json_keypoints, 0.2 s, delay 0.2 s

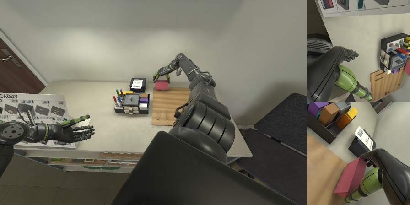R 384 -702 99, 12 -11 -99, 86 50 5, 96, tips 15 -11 123, 21 106 124, 4 103 125, -12 96 121, -28 96 106. L 464 -145 182, -43 -88 -20, -28 -8 96, 96, tips 15 12 123, 21 -106 124, 4 -106 125, -13 -107 122, -28 -104 102. Base. Head -58 47. Camera 66 -72 620, 36 -58 -73, -85 -53 0
{"right": {"points": [369.1, -689.3, 217.8, 333.3, -731.4, 96.5, 433.7, -673.5, 102.3], "thumb": [14.8, -10.7, 123.4], "index": [20.8, 105.9, 124.1], "middle": [3.8, 103.1, 124.9], "ring": [-12.3, 96.0, 121.4], "little": [-27.6, 96.5, 106.4]}, "left": {"points": [516.1, -39.5, 206.0, 448.0, -149.5, 238.0, 480.2, -140.6, 126.9], "thumb": [15.0, 12.0, 123.1], "index": [21.1, -105.7, 124.2], "middle": [4.0, -106.2, 125.3], "ring": [-12.6, -106.9, 121.5], "little": [-28.2, -104.4, 102.2]}, "base": [0.0, 0.0, 0.000], "head": [-1.012, 0.821]}

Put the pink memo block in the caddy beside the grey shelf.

{"right": {"points": [369.6, -689.7, 242.0, 338.6, -729.1, 120.9, 429.7, -676.5, 126.3], "thumb": [15.2, 20.8, 127.5], "index": [20.0, 87.0, 128.7], "middle": [4.3, 88.6, 125.0], "ring": [-12.3, 95.8, 121.5], "little": [-27.7, 96.7, 106.3]}, "left": {"points": [516.1, -38.8, 205.9, 448.0, -148.8, 238.0, 480.2, -140.0, 126.9], "index": [21.1, -105.6, 124.2]}, "base": [0.1, 0.0, 0.000]}
